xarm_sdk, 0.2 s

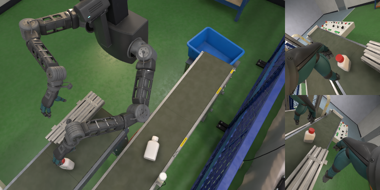R 556 27 551, 0 0 -100, 100 0 0, 96, tips 15 -12 123, 21 106 124, 4 106 125, -13 107 122. L 696 236 504, -1 0 -100, -96 28 1, 68, tips 15 -5 125, 21 -88 126, 4 -88 125, -12 -89 122. Base. Camera 669 734 1639, -37 -31 -88, -61 79 -2
right.set_servo_cartesian([556.1, 27.2, 550.8, -180.0, 0.1, 90.0])
right.set_gripper_position(850)
right.move_thumb(14.9, -11.9, 123.1)
right.move_index(21.1, 105.6, 124.2)
right.move_middle(3.9, 106.2, 125.3)
right.move_ring(-12.6, 106.7, 121.6)
left.set_servo_cartesian([696.2, 235.7, 504.4, 179.6, 0.2, -106.3])
left.set_gripper_position(601)
left.move_thumb(15.0, -5.3, 124.5)
left.move_index(21.0, -88.0, 125.7)
left.move_middle(4.1, -88.3, 125.4)
left.move_ring(-12.5, -89.1, 121.6)
base.move(0.0, 0.0, 0.0)

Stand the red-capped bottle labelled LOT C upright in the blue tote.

right.set_servo_cartesian([556.1, 27.2, 550.8, -180.0, 0.0, 90.0])
left.set_servo_cartesian([723.4, 207.6, 494.4, 180.1, 0.3, -108.3])
left.set_gripper_position(600)
left.move_thumb(15.2, -4.9, 124.7)
left.move_index(21.0, -88.2, 125.7)
left.move_middle(4.1, -88.0, 125.4)
left.move_ring(-12.5, -88.9, 121.6)
